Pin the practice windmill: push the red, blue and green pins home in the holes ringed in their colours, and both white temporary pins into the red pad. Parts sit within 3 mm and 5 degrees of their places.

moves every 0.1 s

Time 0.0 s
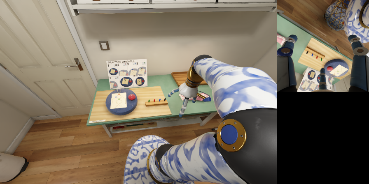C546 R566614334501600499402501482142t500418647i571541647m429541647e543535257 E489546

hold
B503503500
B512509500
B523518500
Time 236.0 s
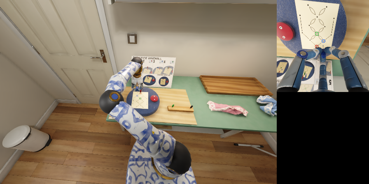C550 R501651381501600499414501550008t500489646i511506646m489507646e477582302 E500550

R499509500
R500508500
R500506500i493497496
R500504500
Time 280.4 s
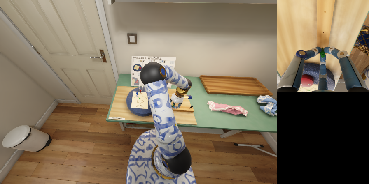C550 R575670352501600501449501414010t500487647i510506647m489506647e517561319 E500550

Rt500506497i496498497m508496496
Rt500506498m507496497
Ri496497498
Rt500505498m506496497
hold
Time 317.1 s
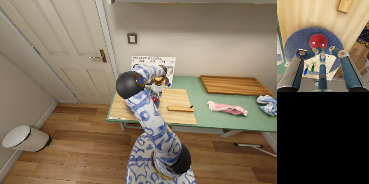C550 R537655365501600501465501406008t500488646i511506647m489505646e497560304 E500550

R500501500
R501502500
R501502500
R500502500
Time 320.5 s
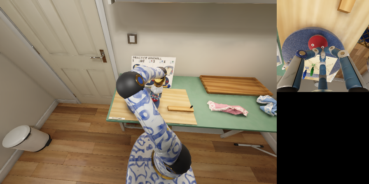C550 R537659365501600501465501406008t500488646i511505647m489505646e497561305 E500550

hold
Rt500505498i494496497m504497498
Rm505496498
Ri493496496m505496497
Rt500506497
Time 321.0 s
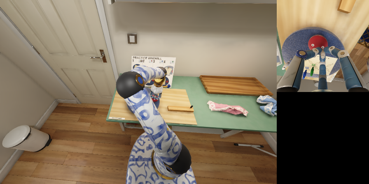C550 R537659365501600501465501406008t500488646i511505646m489505646e497561305 E500550

hold
Rt500505498i495497498m504498498
Rt500504499i496497498m503498499
Rt500504498m504498498
Rt500505498i495496497m505497498
Rt500505497i494496497m506497497
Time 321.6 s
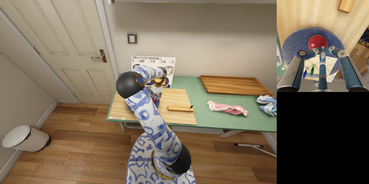C550 R537659365501600501465501406008t500488646i511506647m489505646e497561305 E500550

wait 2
R500500500t500505498i495496497m504497498
Rt500504499i496497498m503498499
hold
Rt500504498
Rt500505497i495497497m504497497
hold
Rt500505498
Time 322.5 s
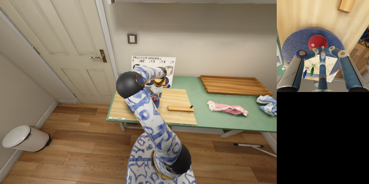C550 R537659365501600501465501406008t500488646i511506646m489505646e497561305 E500550

Rt500504499i496497498m503498499
hold
Rt500504498
Rm504498498
hold
hold
R500499500
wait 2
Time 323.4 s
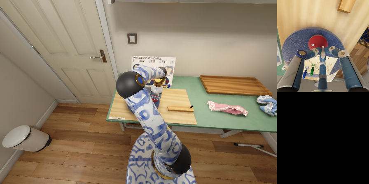C550 R537659365501600501465501406009t500488646i511506647m489506646e497561305 E500550

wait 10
R500500500
hold
R500501500
R500502500
hold
Rt500505498i495496497
Rm505497498
Rt500506497i494496497m506497497
hold
hold
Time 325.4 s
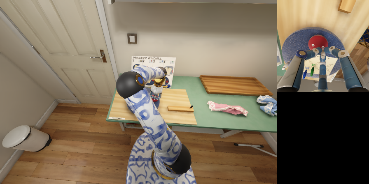C550 R537659365501600501465501406008t500489646i511506646m489506646e497561305 E500550

Rt500505498
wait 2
Rt500503499i497498499m503498499
Rt500500499i499500500m501500500
Rt500499500i501500500m499501500
Rt500498500i501501500m498501500
Rt500498500i502501500
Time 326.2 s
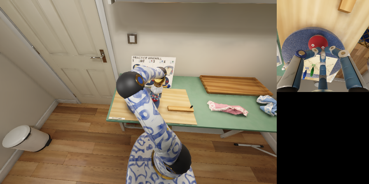C550 R537659365501600501465501406012t500487646i513507647m488507646e497561305 E500550

Rt500497500i502502500m497501500
Rt500495500i504503500m496503500
Rt500495500
Rm497502500
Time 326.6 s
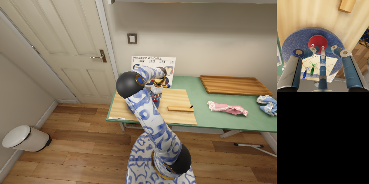C550 R537659365501600501465501406020t500482646i516509647m485509646e497561305 E500550

hold
R500498500
R500496500
R500492500
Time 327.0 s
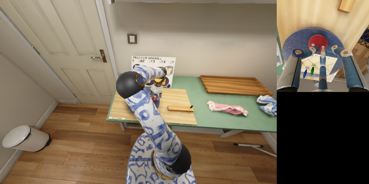C550 R537658365501600501465501406023t500480646i517510647m483510646e497561305 E500550

R501488499e499498495
R501485499
R500484501
R499484501
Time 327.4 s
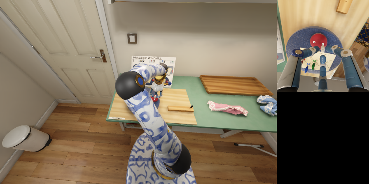C550 R537651366501600501465501406023t500480646i517510647m483510646e497559302 E500550

R500484500
R500487499
R500491500
R500495501
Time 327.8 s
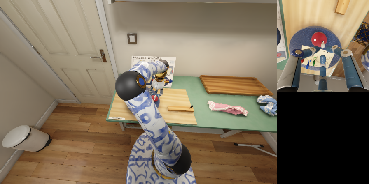C550 R537646365501600501465501406023t500480646i517510647m483510646e498557300 E500550

hold
hold
hold
R499500501
R497499503
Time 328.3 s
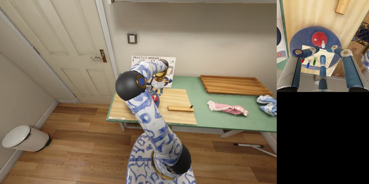C550 R537646366501600501465501406023t500480646i517510647m483510646e498557300 E500550

R495500506
R493500509
R491500512
R489500514
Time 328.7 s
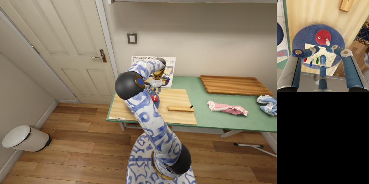C550 R533646370501600500465501406023t500480646i517510647m483510646e497559302 E500550

R487500516
R486499518
R486499519
R485499520
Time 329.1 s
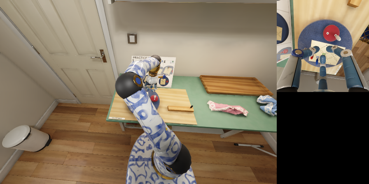C550 R527646378501600500465501406023t500480646i517510647m483510646e496563306 E500550

R484499521
R484500521
R484501520
R484502520
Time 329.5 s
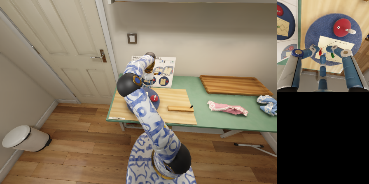C550 R520646387501600500465500406023t500480646i517510647m483510646e495568311 E500550

R485504518
R486505517
R488506516
R490507514
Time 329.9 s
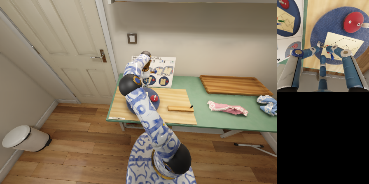C550 R515648394501600500465500406023t500480646i517510647m483510646e496574316 E500550

R492507511
R494506507
R496505504
R498505502
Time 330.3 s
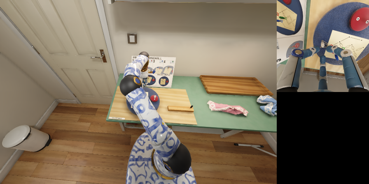C550 R512651397501600500465501406023t500480646i517510647m483510646e496577319 E500550

R500504501
hold
R500501500
hold
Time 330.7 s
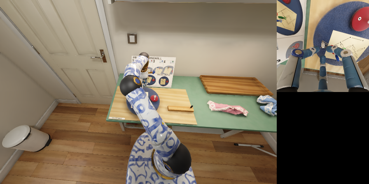C550 R512652398501600501465501406023t500480646i517510647m483510646e496577319 E500550

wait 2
R501500500
R501501500
R501503500
R501504500
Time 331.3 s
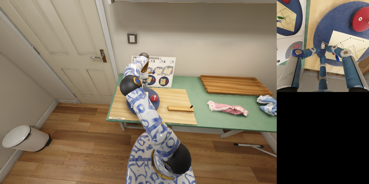C550 R512653398501600501465501406023t500480646i517510647m483510646e496578319 E500550

R502505500
R502505500
R501505500
R500505500
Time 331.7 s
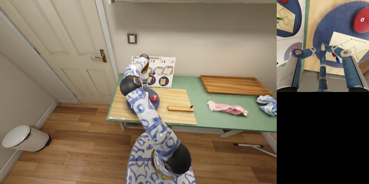C550 R513655398501600501465501406023t500480646i517510647m483510646e495579320 E500550

R500505500
R500506500
R500506500
R500506500
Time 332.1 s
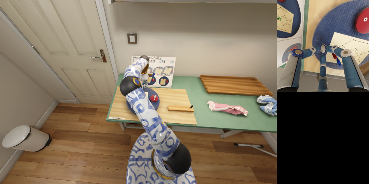C550 R513658398501600501465501406023t500480646i517510647m483510646e495580320 E500550

R500505500
R500505500
R500505500
R500505500
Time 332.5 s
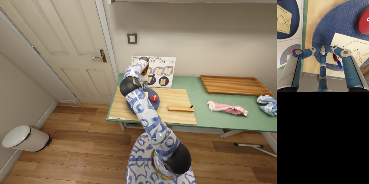C550 R513660398501600500465501406023t500480646i517510647m483510646e495581321 E500550

R500505500
R500505500
R501505500
R501505500
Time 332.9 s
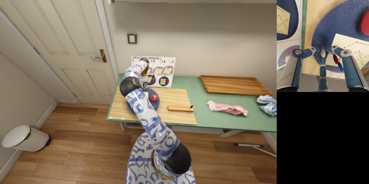C550 R513663398501600501465501406023t500480646i517510647m483510646e495582321 E500550

R500504500
hold
R500501499
hold
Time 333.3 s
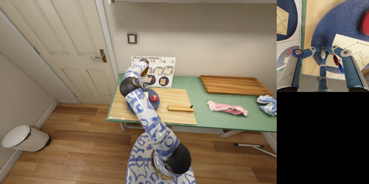C550 R513664398501600501465501406023t500480646i517510647m483510646e494582321 E500550

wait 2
Rt500504500i495497499m504498500
hold
Rt500504500i495497500m504498500
Rt500504500i496498500m504498500
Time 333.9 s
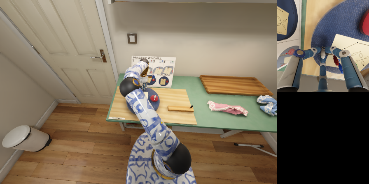C550 R513664398501600501465501406014t500484646i512507646m486508646e494582321 E500550

Rt500504500i496498500m504498500
Rt500504500i496498500m504498500
Rt500501500i498499499m502499499
Rt500503498i494497496m506496496
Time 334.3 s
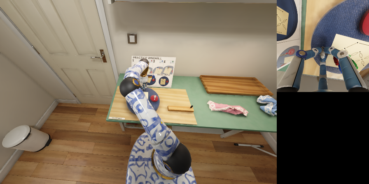C550 R513664398501600501465501406009t500487647i510506647m488507647e494582321 E500550

Rt500504497i493496495m507496495
Ri494496496m506496496
Rm506497497
hold
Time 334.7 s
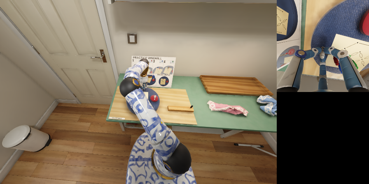C550 R513664398501600501465501406008t500487646i510505646m489506646e494582321 E500550

hold
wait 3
R501499500
R501498500
R500496500
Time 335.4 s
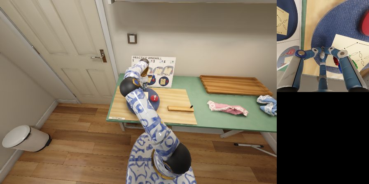C550 R513663398501600501465501406008t500487646i510505646m489506646e495582321 E500550

R500494500
R500492500
R500492500
R500491500
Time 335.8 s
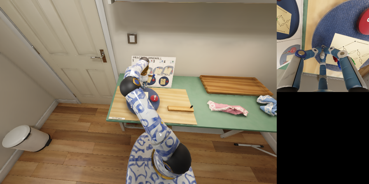C550 R513660398501600501465501406008t500487646i510505646m489506646e495581321 E500550

R500491500
R500490499
R500490499
R499489500
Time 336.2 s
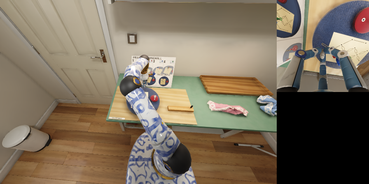C550 R513656397501600501465501406008t500487646i510505646m489506646e495579320 E500550

R499487500
R500485500
R501483500
R501481501
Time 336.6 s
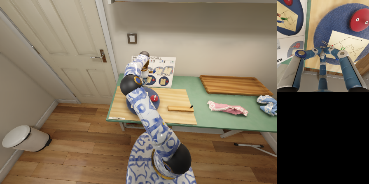C550 R513649398501600501465501406008t500487646i510505646m489506646e496576319 E500550

R501480501
R500481500
R500483500
R500485500
